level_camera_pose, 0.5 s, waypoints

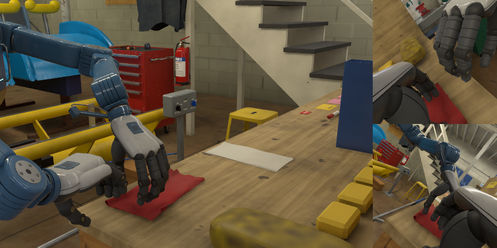R -214 420 798, 19 86 47, 35 -51 79, 60, tips 21 26 176, 30 107 178, 6 107 178, -17 108 173, -39 110 155. L -141 444 909, -4 100 -5, -72 1 69, 61, tips 21 -26 177, 30 -108 178, 6 -109 178, -18 -106 173, -39 -109 155. Camera 1345, 0 28 96, 100 1 0
R446605449519586547535449579060t500500500i500500500m500500500r500500500l500500500 L465611477496600495428501569061t500500500i500500500m500500500r500500500l500500500

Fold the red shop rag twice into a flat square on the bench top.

R446605449519586547535449579059i500499500 L464611479496600495428500569046t500496500i500506500m500505500r500501500l500502500
